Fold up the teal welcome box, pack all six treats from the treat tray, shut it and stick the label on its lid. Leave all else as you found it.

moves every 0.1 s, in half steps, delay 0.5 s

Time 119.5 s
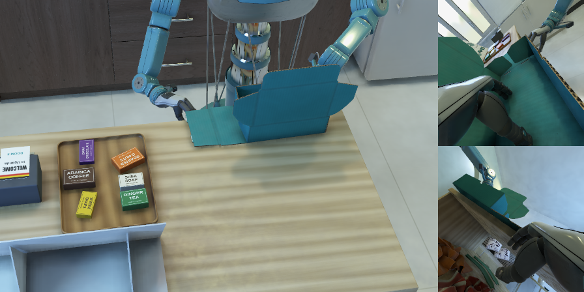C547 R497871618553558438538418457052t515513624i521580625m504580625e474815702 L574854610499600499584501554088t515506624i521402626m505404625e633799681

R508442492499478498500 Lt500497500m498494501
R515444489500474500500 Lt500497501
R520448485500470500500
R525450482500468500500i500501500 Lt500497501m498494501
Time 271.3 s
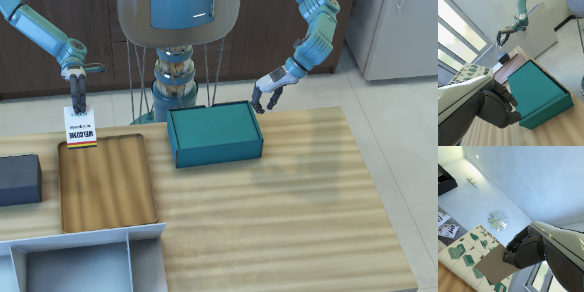C547 R431811569515550415509413451000t515542624i521553625m504553626e362780649 L549818583495600499594505534012t515467624i521440625m504440625e589786656

R607502530e587564475
R606502528
R603500527
R602500529500498500500
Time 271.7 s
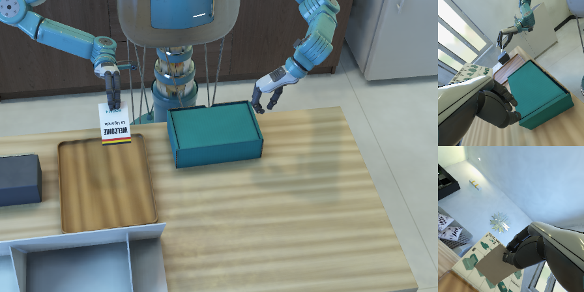C547 R453812574516550415509414451000t515542624i521553625m504553626e375796643 L549818583495600499594505534012t515467624i521440625m504440625e589786656

R601500532t502510497i499492497m500496499
R605500530e603530496
R608500527500498500500e608522496
R610498526e607516501
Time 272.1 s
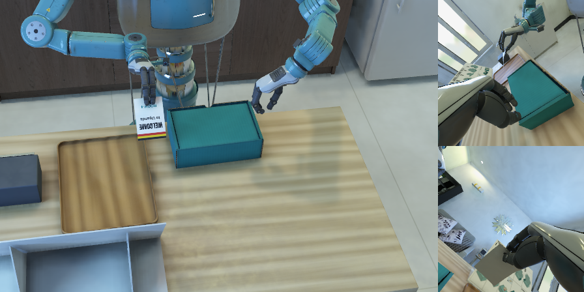C547 R476812580516550415510414451000t515542624i521553625m504553626e394809639 L549818583495600499594505534012t515467624i521440625m504440625e589786656

R601498526
R562496517
R523498507
hold
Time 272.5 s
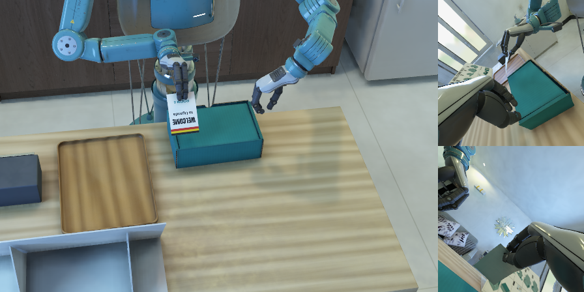C547 R498812586517550415510413451000t515542624i520553625m504553626e416816639 L549818583495600498594505534012t515467624i521440625m504440625e589786656

hold
hold
hold
hold
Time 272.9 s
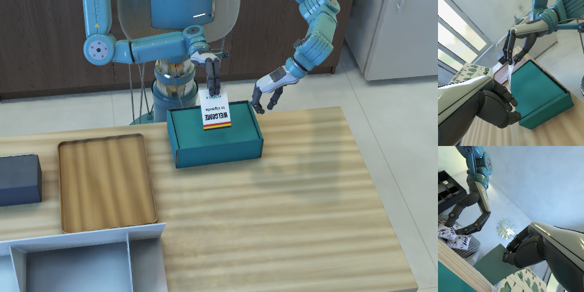C547 R515812590517550415510413451000t515542624i520553625m504553626e431818640 L549818583495600499594505534012t515467624i521440625m504440625e589786656

R499502498
R499502498
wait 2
R497520499
R497542499 L494500501
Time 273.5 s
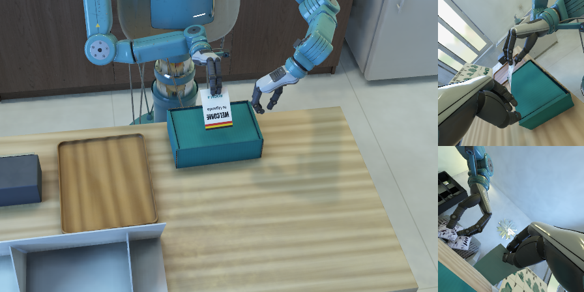C547 R515812590517550415510413451000t515542624i520553625m504553626e430818640 L549818583495600499594505534012t515467624i521440625m504440625e589786656

R497556508 L465506505
R498558516 L434514509
R494556522t501510496m501496497e496508517 L419518509
R493554525 L418520508
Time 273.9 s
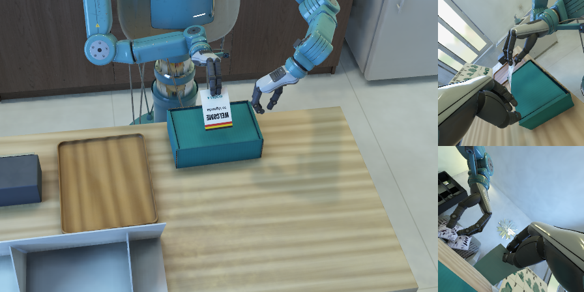C547 R514813589517550415510413451000t515542624i520553625m504553626e430818640 L549818583495600498594505534012t515467624i521440625m504440625e589786656

R492554521 L421524504
R495554518 L421532500
R496534511 L428544495
L440554492
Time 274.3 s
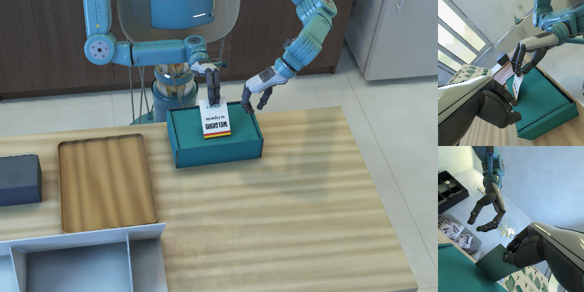C547 R514825592517550415510413451000t515542624i520553625m504553626e429820644 L537820584495600499594505534012t515467624i521440625m504440625e586789655

L466548493
L487536495
L498524496
L499518498
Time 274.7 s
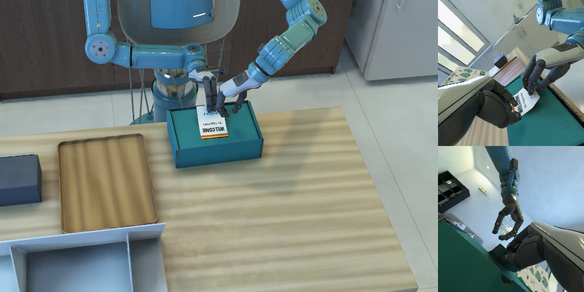C547 R512835596517550415510413451000t516542624i520553625m505553625e429822648 L521827584495600499594505534012t515467624i521440625m504440625e578794653

L500510500
hold
L501498502
L501490502
